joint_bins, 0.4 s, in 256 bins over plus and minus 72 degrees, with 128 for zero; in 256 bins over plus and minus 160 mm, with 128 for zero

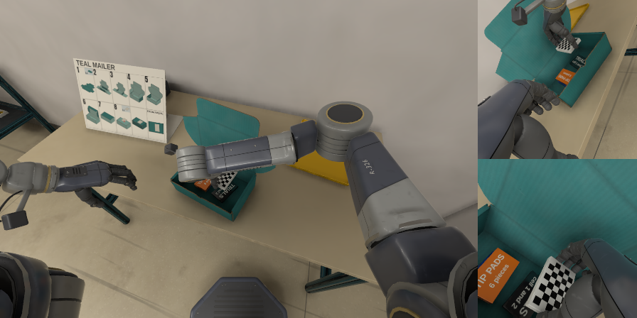R joints -6 84 -101 86 53 -99 123, 452 53 962, 0 0 -100, 87 -49 0, 74, tips 15 4 125, 21 92 125, 4 93 125, -12 92 121, -27 89 109. L joints 104 75 -89 107 113 -70 -59, 354 336 1017, 7 -10 -99, -56 82 -12, 76, tips 15 -1 124, 21 -92 125, 4 -93 125, -13 -93 121, -28 -94 107. Torso joints 636. Base. Head 0 52. Camera 108 2 1490, 61 0 -79, 0 -100 0

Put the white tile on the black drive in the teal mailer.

126 121 122 123 123 135 131 157 128 128 128 128 128 128 128 128 128 128 128 128 128 128 128 128 128 128 128 128 128 128 203 128 128 128 128 128 128 128 128 128 128 128 128 128 128 128 128 128 128 128 128 128
